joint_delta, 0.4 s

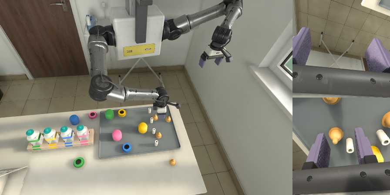R joints 83 11 -108 99 78 -66 17, 444 54 92, 4 12 -99, 96 -28 0, 44. L joints -16 116 26 130 115 -81 47, 356 347 370, 0 0 -100, 0 -100 0, 94. Torso joints 343. Base. Camera 984 -250 940, -62 22 -76, 28 96 5

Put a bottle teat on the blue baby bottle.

R482399488374545451386500 L500499500500500501500500 B500500500
